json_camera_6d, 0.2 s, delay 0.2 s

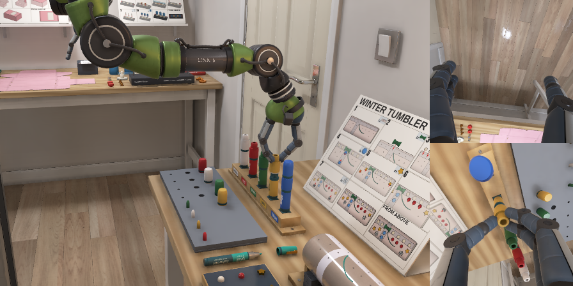R 151 30 1091, -12 94 33, -99 -10 -9, 9, tips 0 -13 145, 12 14 147, -12 12 146. L -524 -359 1842, -2 94 33, -93 10 -35, 126, tips 0 75 145, 12 -74 147, -12 -74 147. Base. Camera 519, 2 -94 -33
{"right": {"position": [0.151, 0.030, 1.091], "rotation": [0.048, 0.336, -0.940, -0.992, -0.098, -0.085], "gripper": 0.009, "thumb": [0.000, -0.013, 0.145], "index": [0.012, 0.014, 0.147], "middle": [-0.012, 0.012, 0.146]}, "left": {"position": [-0.524, -0.359, 1.842], "rotation": [0.358, 0.313, -0.879, -0.933, 0.099, -0.345], "gripper": 0.126, "thumb": [0.000, 0.075, 0.145], "index": [0.012, -0.074, 0.147], "middle": [-0.012, -0.074, 0.147]}, "base": [0.000, 0.000, 0.000]}

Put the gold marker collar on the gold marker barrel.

{"right": {"position": [0.151, 0.035, 1.092], "rotation": [0.048, 0.336, -0.941, -0.992, -0.097, -0.085], "gripper": 0.000, "thumb": [0.000, -0.006, 0.142], "index": [0.012, 0.007, 0.144], "middle": [-0.012, 0.005, 0.144]}, "left": {"position": [-0.524, -0.359, 1.842], "rotation": [0.358, 0.313, -0.879, -0.933, 0.098, -0.345], "gripper": 0.126, "thumb": [0.000, 0.075, 0.145], "index": [0.012, -0.074, 0.147], "middle": [-0.012, -0.074, 0.147]}, "base": [0.000, 0.000, 0.000]}
